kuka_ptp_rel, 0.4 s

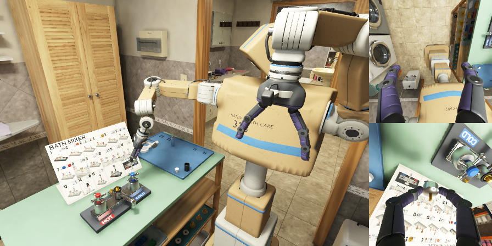R joints 96 79 -109 121 -84 -27 107, 294 -535 165, 16 -34 -93, 90 43 0, 29, tips 0 -23 145, 0 23 146. L joints 160 -8 -146 73 -45 83 -101, 386 120 529, 1 0 -100, 0 -100 0, 126, tips 0 75 146, 0 -74 147. Torso joints 608. Base. Camera 832 220 759, -72 -57 -40, -62 78 1

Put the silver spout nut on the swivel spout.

R: PTP_REL {A1 8.48, A2 -15.75, A3 -8.66, A4 -12.72, A5 7.81, A6 7.01, A7 -9.83}
R: GRIP(14.9)
L: PTP_REL {A1 -0.12, A2 0.35, A3 0.70, A4 0.71, A5 -0.34, A6 -0.84, A7 0.24}
SET_torso({t1 3.0})
